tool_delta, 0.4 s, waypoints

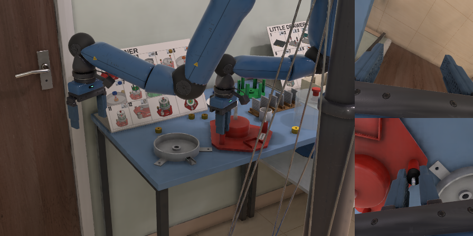R 149 678 1393, 0 100 0, -60 0 -80, 21. L -269 572 1251, 0 100 0, -65 0 -76, 94. Base. Camera 749, 0 42 91, 100 1 0

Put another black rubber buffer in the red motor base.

R500500505500500500515 L500500500 B500500500
